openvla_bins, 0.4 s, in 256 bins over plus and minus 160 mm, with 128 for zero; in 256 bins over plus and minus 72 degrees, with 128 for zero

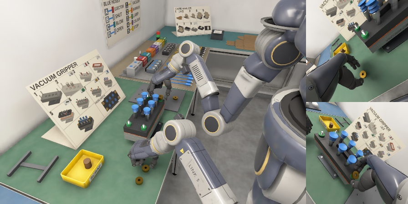R 32 -26 868, 0 82 57, -100 0 -1, 35, tips 15 21 124, 24 72 125, 6 72 125, -10 40 66, -22 39 59. L -29 215 679, -1 82 58, 92 23 -32, 37, tips 15 -21 125, 24 -73 126, 6 -73 126, -10 -40 66, -22 -39 59. Base. Camera 1411, 0 -82 -57

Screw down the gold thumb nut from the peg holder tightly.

129 127 128 128 117 121 94 128 128 128 128 128 128 128 128 128 128 128 128 128 128 128 128 128 128 128 128 128 99 128 128 128 128 128 128 128 128 128 128 128 128 128 128 128 128 128 128
